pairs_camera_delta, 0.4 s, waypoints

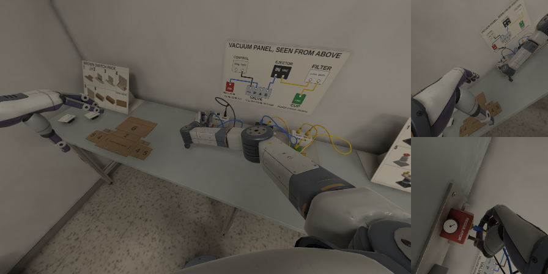R 27 -95 839, 82 -12 56, -48 -67 56, 0, tips 16 36 105, 19 56 107, 7 45 62, -10 43 56, -22 42 51. L -309 -24 358, 16 43 89, -42 84 -34, 96, tips 15 12 123, 21 -106 124, 4 -106 125, -13 -107 122, -28 -104 102. Base. Head -13 46. Camera 617, 0 -70 -72

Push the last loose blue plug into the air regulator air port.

R: position x=+1 y=+10 z=+10 rotation rx=+0.8 ry=-0.7 rz=+0.6 thumb thumb_x=+4 thumb_y=+22 thumb_z=-14 index index_x=+5 index_y=-21 index_z=-15 middle middle_x=+0 middle_y=+0 middle_z=+0 ring ring_x=+0 ring_y=+0 ring_z=+0 little little_x=+0 little_y=+0 little_z=+0 | L: position x=+0 y=-1 z=+1 rotation rx=-0.1 ry=+0.0 rz=+0.0 | base forward=+0 left=+0 turn_left=+0.0 | head pan=+0.1 tilt=+0.0
